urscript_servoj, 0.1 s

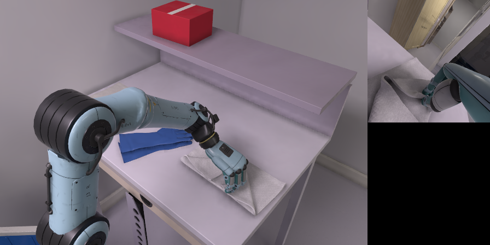R joints -53 -3 9 119 -50 64 115, 646 275 29, 10 -7 -99, 81 -57 12, 0, tips 18 41 149, 25 59 149, 4 59 149, -15 58 145, -33 60 130. Camera 457 -380 788, 3 79 -61, 100 -4 0
servoj([-0.9209, -0.0494, 0.1629, 2.0703, -0.8795, 1.1250, 2.0013])
rq_move(254)
set_thumb([0.018, 0.041, 0.149])
set_index([0.025, 0.059, 0.149])
set_middle([0.004, 0.059, 0.149])
set_ring([-0.015, 0.058, 0.145])
set_little([-0.033, 0.060, 0.130])

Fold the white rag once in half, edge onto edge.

servoj([-0.8898, -0.0661, 0.1354, 2.0501, -0.8465, 1.1015, 1.8827])
rq_move(255)
set_thumb([0.019, 0.062, 0.143])
set_index([0.024, 0.049, 0.145])
set_middle([0.005, 0.055, 0.147])
